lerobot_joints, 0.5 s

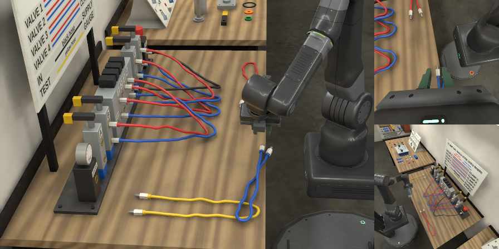R joints -53 18 108 -16 80 154, 314 139 77, -4 -50 -87, -100 8 0, 26. Torso joints 324. Base. Camera 302 1563 1025, 13 -83 -54, -99 -13 -5
{"j1.pos": -53.5, "j2.pos": 18.0, "j3.pos": 108.0, "j4.pos": -15.6, "j5.pos": 80.5, "j6.pos": 154.5, "grip.pos": 24, "t1.pos": 323.9, "forward.pos": 0.0, "left.pos": 0.0, "turn_left.pos": 0.0}

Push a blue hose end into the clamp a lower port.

{"j1.pos": -51.5, "j2.pos": 22.3, "j3.pos": 112.3, "j4.pos": -16.9, "j5.pos": 72.0, "j6.pos": 155.9, "grip.pos": 29, "t1.pos": 323.9, "forward.pos": 0.1, "left.pos": 0.0, "turn_left.pos": 0.0}
